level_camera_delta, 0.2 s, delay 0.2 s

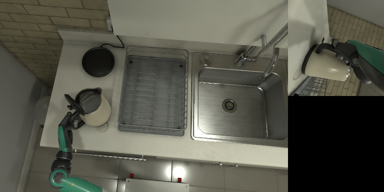R -263 1002 232, 67 23 70, -71 -9 70, 0, tips 83 118 97, 32 67 104, 7 68 105. Camera 1127, 1 94 33, 100 -1 0

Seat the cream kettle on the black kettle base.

R500500500500500499500t500499501i500496494m500497493
